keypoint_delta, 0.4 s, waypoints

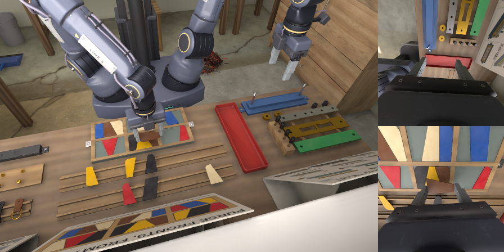R -119 628 478, 0 100 0, 94 0 35, 68. L 292 442 603, 0 100 0, 26 0 -97, 75. Camera 674, 2 77 64, 100 -2 0

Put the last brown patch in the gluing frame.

R478500521499500540500500460 L500500500500500500500500500
